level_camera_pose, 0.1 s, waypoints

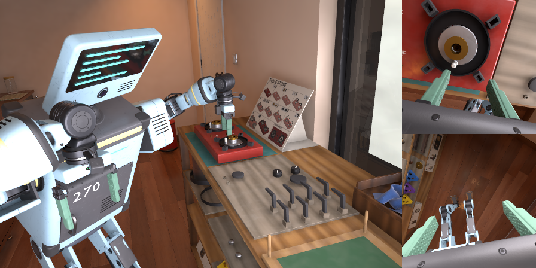R -269 370 600, 0 100 0, -60 0 -80, 110. L 77 448 1293, 0 100 1, 22 1 -98, 62. Base. Camera 1479, -3 33 94, 100 8 0
R433592400500600500440500420110 L519612573500600501522501402062 B500500500

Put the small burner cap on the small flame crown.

L521612557500600500526500403059 B500500501
